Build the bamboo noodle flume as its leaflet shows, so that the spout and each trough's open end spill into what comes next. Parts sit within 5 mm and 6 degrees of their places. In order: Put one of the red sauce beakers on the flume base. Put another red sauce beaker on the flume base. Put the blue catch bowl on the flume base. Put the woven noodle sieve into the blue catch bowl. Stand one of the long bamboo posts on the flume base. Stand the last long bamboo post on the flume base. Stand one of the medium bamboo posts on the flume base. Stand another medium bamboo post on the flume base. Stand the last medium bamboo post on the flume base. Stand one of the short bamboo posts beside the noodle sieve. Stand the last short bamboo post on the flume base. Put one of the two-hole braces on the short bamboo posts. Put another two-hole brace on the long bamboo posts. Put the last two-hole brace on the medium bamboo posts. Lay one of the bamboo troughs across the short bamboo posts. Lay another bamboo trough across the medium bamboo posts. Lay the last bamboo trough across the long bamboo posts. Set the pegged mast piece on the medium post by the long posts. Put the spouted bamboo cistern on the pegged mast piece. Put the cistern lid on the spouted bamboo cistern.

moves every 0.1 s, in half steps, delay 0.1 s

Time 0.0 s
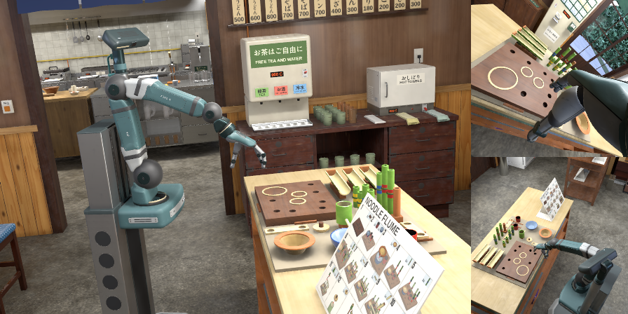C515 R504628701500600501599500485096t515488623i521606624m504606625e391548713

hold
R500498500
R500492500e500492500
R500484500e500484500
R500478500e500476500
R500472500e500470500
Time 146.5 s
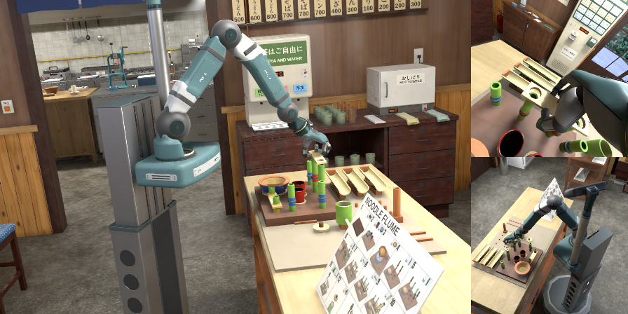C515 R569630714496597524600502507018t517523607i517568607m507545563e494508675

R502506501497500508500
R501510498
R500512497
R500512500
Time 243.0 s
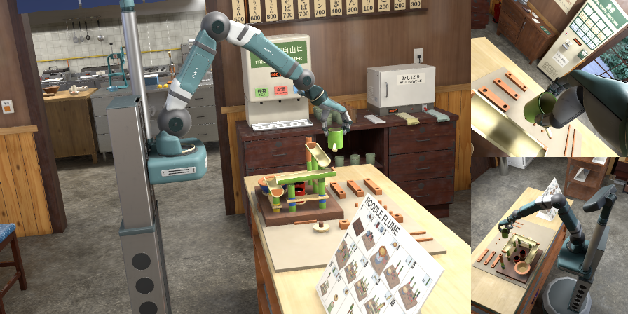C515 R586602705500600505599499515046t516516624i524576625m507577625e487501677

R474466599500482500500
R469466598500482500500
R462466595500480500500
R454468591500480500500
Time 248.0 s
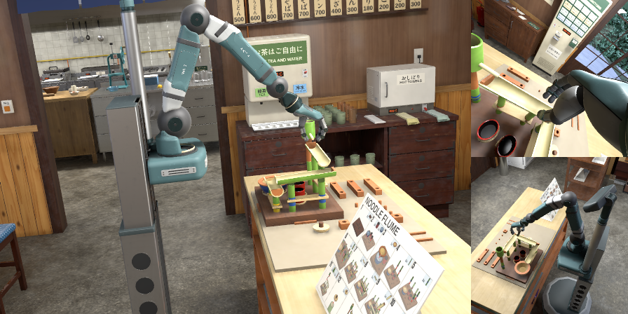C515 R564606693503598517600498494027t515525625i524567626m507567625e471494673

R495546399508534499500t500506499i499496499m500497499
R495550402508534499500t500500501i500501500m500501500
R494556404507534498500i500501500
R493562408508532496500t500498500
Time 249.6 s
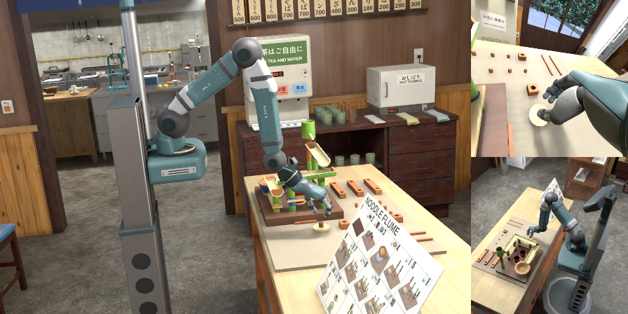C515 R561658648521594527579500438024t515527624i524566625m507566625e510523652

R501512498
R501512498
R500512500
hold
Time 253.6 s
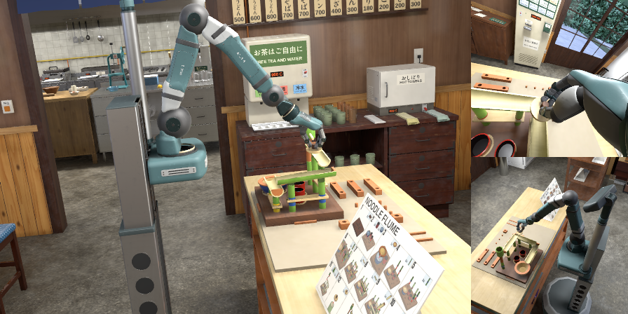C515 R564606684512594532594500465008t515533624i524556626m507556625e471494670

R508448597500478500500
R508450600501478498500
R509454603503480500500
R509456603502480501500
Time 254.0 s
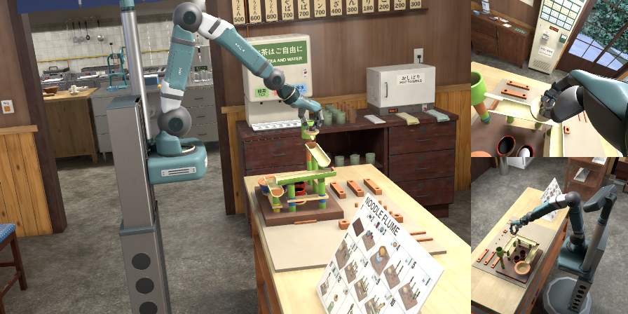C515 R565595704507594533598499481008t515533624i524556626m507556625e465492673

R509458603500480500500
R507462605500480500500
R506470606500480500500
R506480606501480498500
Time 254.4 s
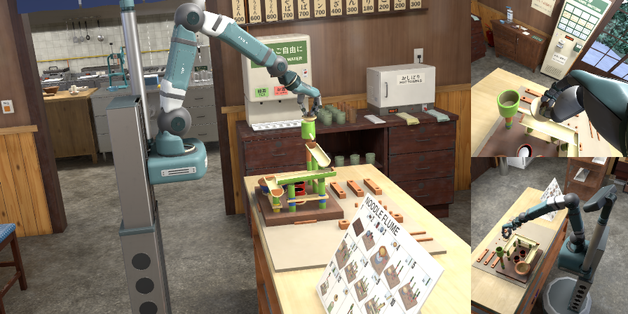C515 R566586725501594533600500496008t515533624i524556626m507556625e466493677

R505500595503484500500t502509498
R504516576503488500500
R502524547500492500500
R500526523
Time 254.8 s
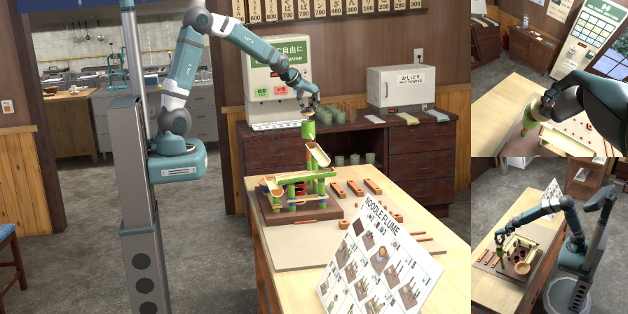C515 R567588744497594533600500508008t515533624i524556626m507556625e473496684

R498520509t502508498i499495498
R499514504501500498500t502506498i499496498m499497498
R499508502
Rm500497499
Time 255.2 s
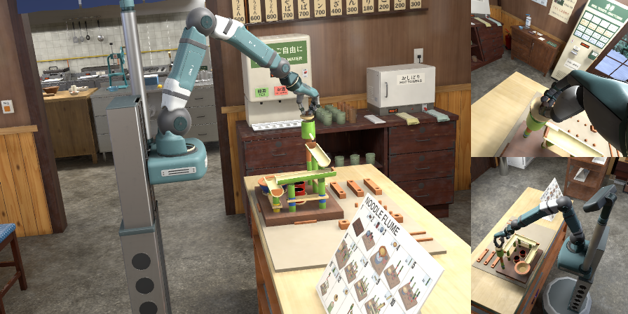C515 R567591745497594534600500508009t516532624i524556625m506556625e474497685

hold
hold
R502500501498498499500
R502502501496496499500
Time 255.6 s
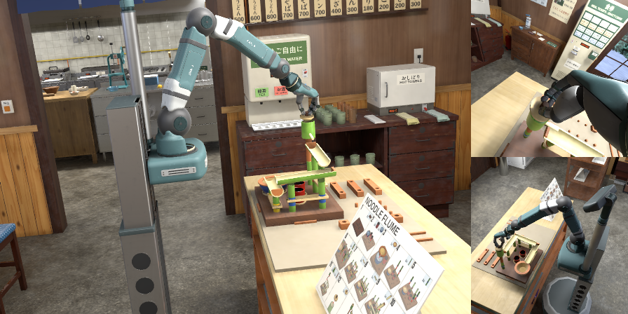C515 R567591745498594534600500509009t516532624i524556625m507556625e474497685

R502504501494494498500
R502506501494492498500
R502508501494492498500
R500512500496494499500
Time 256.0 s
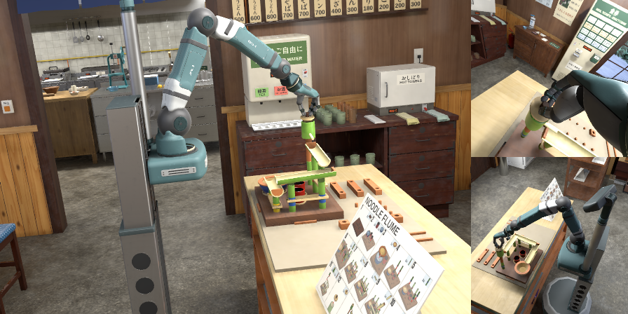C515 R567592745497595530599499514009t516532624i524556625m507556625e475497686

R500516500
R500516500
R500510500
Rt500507499
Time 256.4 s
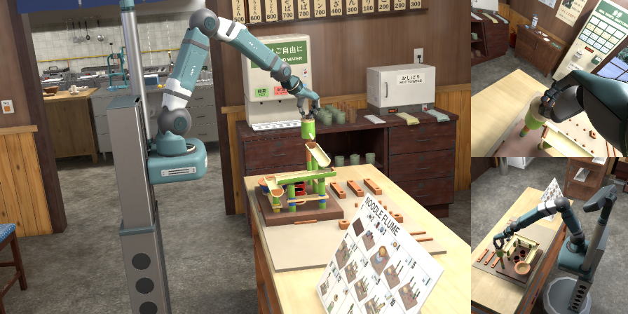C515 R568595745497596528599498515008t516532624i524556625m507555625e477498686

R501506498t499508498i498495498
Rt500509498i498494498m499497498
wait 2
R498496499m500497499
R498488499t500509497
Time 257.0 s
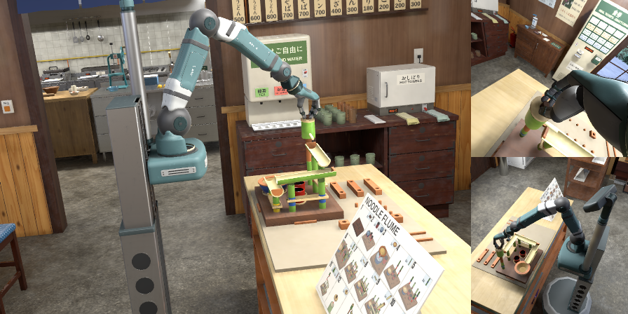C515 R568595745497596528599498515008t516533624i524556625m506555624e477498686

R500488500t500508498i499495499
Rt500506498i499496499m500498499
hold
hold
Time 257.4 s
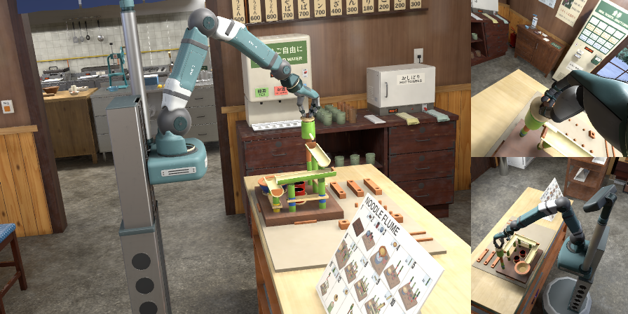C515 R567593745497596528599499515008t515533624i524556626m506556625e476497686

R500498500498496499500
R500498500495494496500
R499498502494490495500
R500496503492486494500
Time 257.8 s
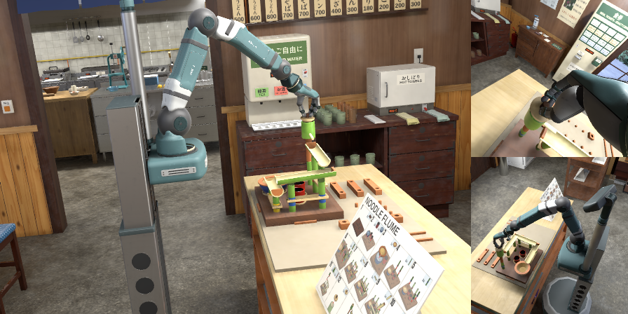C515 R568593745497596527598498518009t515532624i523556626m506555625e476497686

R500496503491484493500
R499496502491484493500
R499496502492488494500
R499498502494490495500
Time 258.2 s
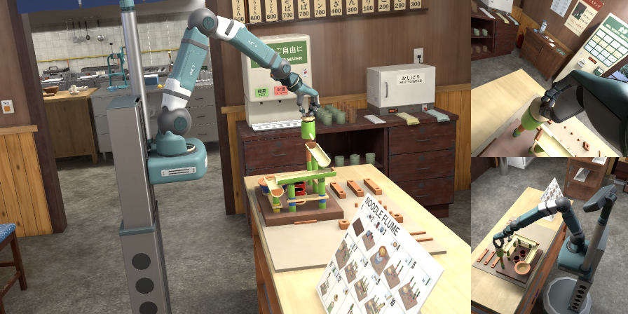C515 R568592745500598520596494529009t515532624i523556626m506555625e475497686

R499498502
R499498502497496500500
hold
hold
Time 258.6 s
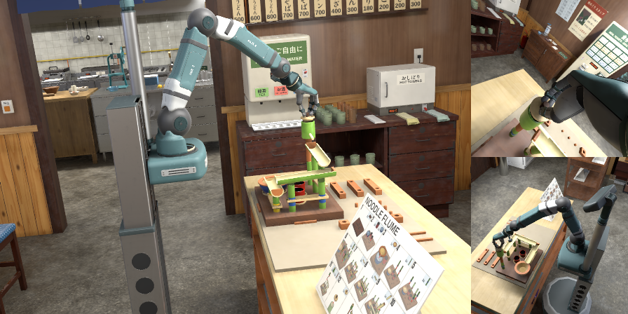C515 R567592746501599516594493534009t515532624i523556626m506555625e475497686

R501502498503504500500
R501504498504506501500
R501506498504506501500
R501510498504506501500
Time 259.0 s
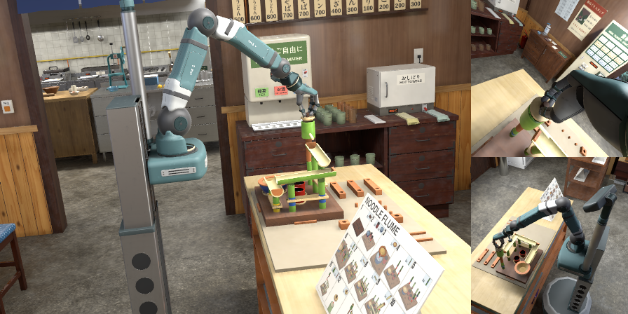C515 R567592746501598517595493532009t515532624i523556626m506556625e475497686

R501516498
R500518500502502501500
R500512500
hold
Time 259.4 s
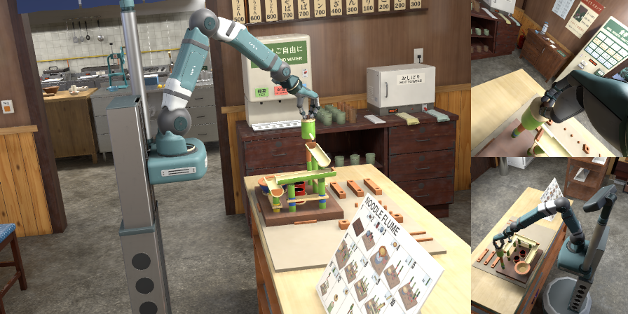C515 R568595746501598520595493529009t515532624i523556626m506556625e477498687

hold
Rt500505499i500497499m500499500
R500500500t500502500i500499500
Rt500499500i500501500m500501500
Rt500497500i500503500m500503500
R500500500t500495500i500505500m500505500
Rt500492500i500513500m500512500
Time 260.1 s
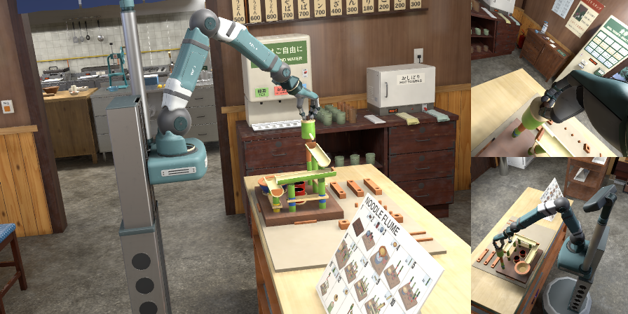C515 R568595746501598520595493529012t515530624i524557626m506557625e477498687

Rt500496500i500510500m500509500
R500492500t500499500i500506500
R500476500
R496458499498498499500
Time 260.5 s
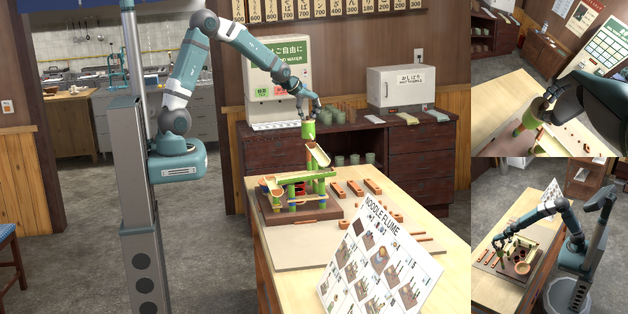C515 R568595746501598520595493529028t515525624i524568626m506567625e477498687

R483446502496492499500
R465442506492486501500t500492500i500508499m500509500
R443450509487480500500t500488500i500512500m500512501
R426460511486474499500t500493500i500507500m500507501
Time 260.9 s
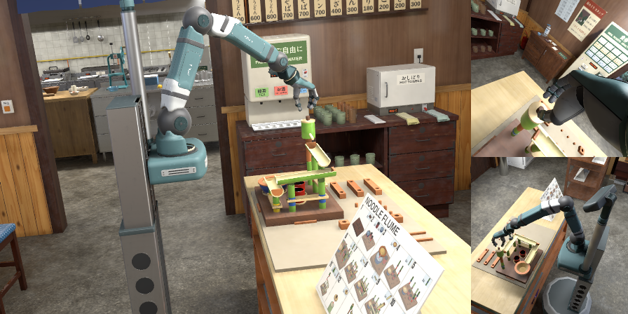C515 R564585746500599516594494534029t515525624i524569626m506569625e470495684

R416472513484470498500t500486500i500514500m500514500
R415480515484468498500t500494500i500505500m500506500
R411488517486470499500t500483500i500516500m500516500
R415496515489474501500t501480499i500521499m500523500
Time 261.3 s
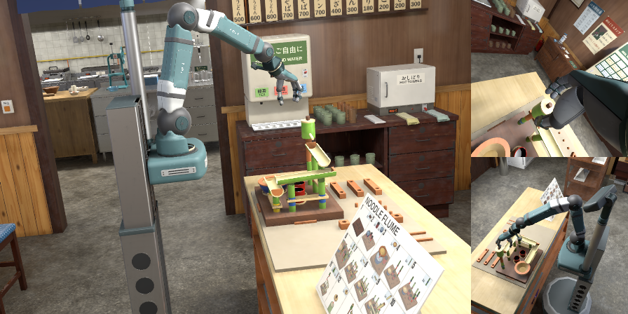C515 R547578748500600505584497554058t515511624i524584626m506584625e459491679

R436504511494482501500t501482499
R461510508497490500500t500487498
R484508505i500503499
hold
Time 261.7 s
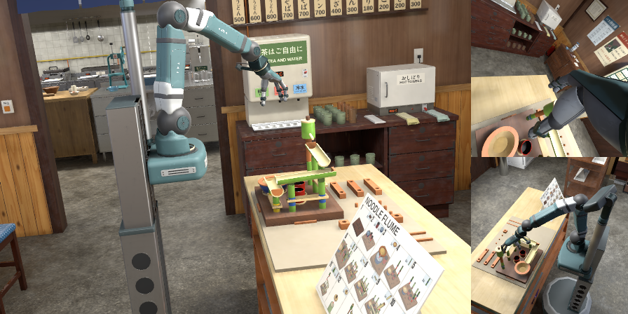C515 R534578749501600500576499565096t515491624i524604625m506606626e452490675

hold
Ri500501500
hold
hold
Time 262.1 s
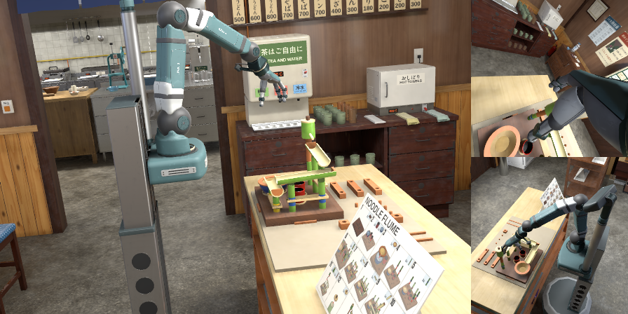C515 R533578749500600500576500566096t515488623i524606624m506606626e452490675

hold
hold
hold
hold
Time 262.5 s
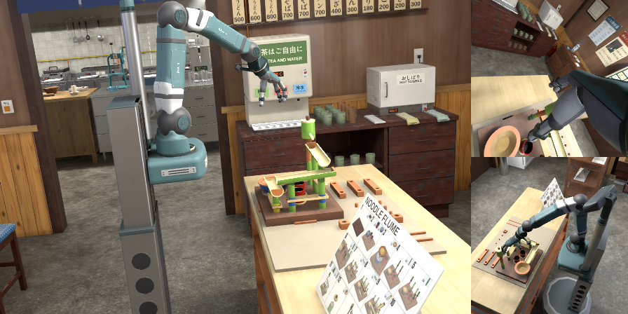C515 R533578749500600500576500565096t515488623i524606624m506607626e452490675

hold
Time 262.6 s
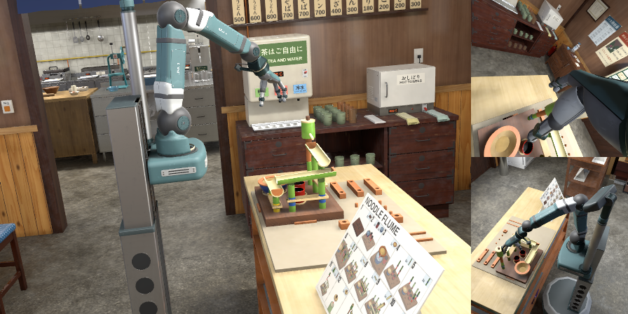C515 R533578749500600500576500565096t515488623i524606624m506606626e452490675

hold
hold
hold
hold
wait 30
done
